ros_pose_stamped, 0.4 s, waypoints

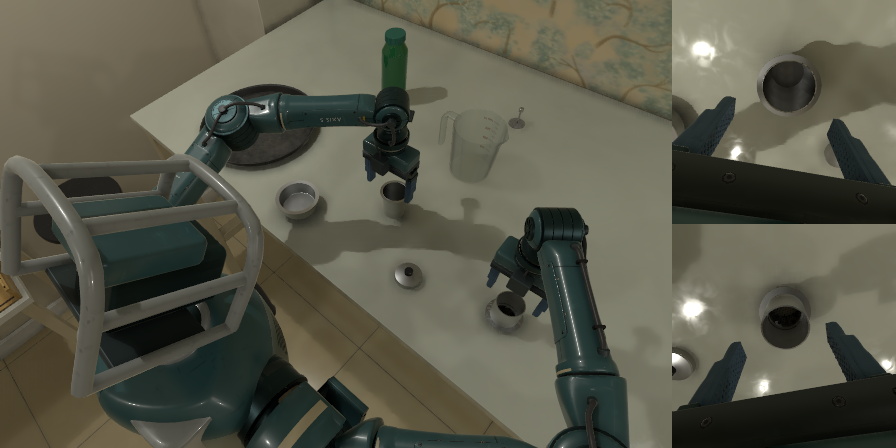R 476 -310 99, 0 0 -100, 0 -100 0, 80. L 534 22 113, -1 0 -100, 0 -100 0, 92. Base. Camera 47 -336 812, 39 44 -81, 67 -74 -8
right_pose: {position: {x: 0.4758, y: -0.3097, z: 0.0989}, orientation: {x: 1.000, y: 0.000, z: 0.000, w: 0.000}}
right_gripper: {position: 0.0800}
left_pose: {position: {x: 0.5344, y: 0.0221, z: 0.1125}, orientation: {x: 1.000, y: 0.001, z: -0.003, w: 0.001}}
left_gripper: {position: 0.0920}
base: {forward: 0.0000, left: 0.0000, turn_left: 0.000}

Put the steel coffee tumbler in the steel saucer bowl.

right_pose: {position: {x: 0.4756, y: -0.3098, z: 0.0990}, orientation: {x: 1.000, y: 0.000, z: 0.000, w: 0.000}}
left_pose: {position: {x: 0.5540, y: 0.0208, z: 0.1123}, orientation: {x: 1.000, y: 0.000, z: 0.000, w: 0.000}}
